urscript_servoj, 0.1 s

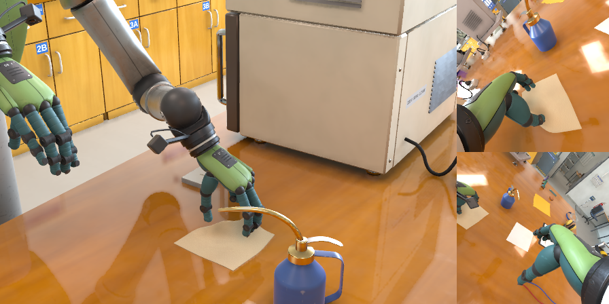R joints 57 19 -54 113 37 -97 45, 513 0 260, 0 0 -100, 93 37 0, 96, tips 15 -12 123, 21 106 124, 4 106 125, -13 107 122, -28 104 102. L joints 11 27 -14 105 4 -82 44, 529 308 41, -1 -1 -100, -90 -44 1, 68, tips 15 -6 124, 24 -88 125, 6 -88 125, -10 -41 66, -22 -40 59. Camera 1323 -227 630, -75 51 -43, 56 83 -1
servoj([0.9981, 0.3387, -0.9347, 1.9718, 0.6497, -1.6973, 0.7782]) # right
rq_move(0) # right
set_thumb([0.015, -0.012, 0.123]) # right
set_index([0.021, 0.106, 0.124]) # right
set_middle([0.004, 0.106, 0.125]) # right
set_ring([-0.013, 0.107, 0.122]) # right
set_little([-0.028, 0.104, 0.102]) # right
servoj([0.1855, 0.4664, -0.2464, 1.8402, 0.0727, -1.4261, 0.7738]) # left
rq_move(75) # left
set_thumb([0.015, -0.006, 0.124]) # left
set_index([0.024, -0.088, 0.125]) # left
set_middle([0.006, -0.088, 0.125]) # left
set_ring([-0.010, -0.041, 0.066]) # left
set_little([-0.022, -0.040, 0.059]) # left

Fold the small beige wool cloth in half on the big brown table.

servoj([0.1542, 0.5055, -0.2598, 1.8256, 0.1238, -1.3402, 0.7344]) # left
set_little([-0.021, -0.040, 0.059]) # left
